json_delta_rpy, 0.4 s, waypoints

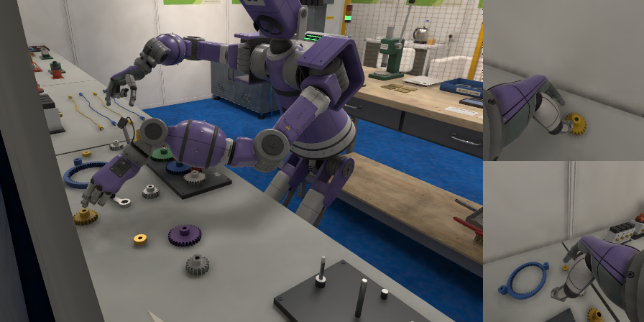R 539 -303 193, 36 43 -83, 77 -64 0, 42, tips 15 8 125, 15 86 126, 6 43 74, -10 41 66. L 746 73 72, 37 -46 -81, -78 -62 0, 22, tips 15 -21 124, 15 -73 125, 7 -43 74, -10 -40 66. Camera 898 915 539, -53 -74 -42, -82 58 1

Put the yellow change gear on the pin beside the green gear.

{"right": {"position": {"x": -0.2, "y": 0.6, "z": -0.1}, "rotation": {"roll": -0.1, "pitch": -0.1, "yaw": 0.1}, "thumb": {"thumb_x": 0.0, "thumb_y": 0.9, "thumb_z": 0.0}, "index": {"index_x": 0.0, "index_y": -0.4, "index_z": 0.0}, "middle": {"middle_x": 0.0, "middle_y": 0.0, "middle_z": 0.1}, "ring": {"ring_x": 0.0, "ring_y": 0.0, "ring_z": 0.1}}, "left": {"position": {"x": 5.2, "y": -6.2, "z": -11.5}, "rotation": {"roll": -0.1, "pitch": 0.0, "yaw": 0.0}, "grip": 0.24, "thumb": {"thumb_x": 0.2, "thumb_y": -0.6, "thumb_z": 0.0}, "index": {"index_x": 0.0, "index_y": 0.8, "index_z": 0.0}, "middle": {"middle_x": 0.0, "middle_y": 0.0, "middle_z": 0.1}, "ring": {"ring_x": 0.0, "ring_y": 0.1, "ring_z": -0.8}}}
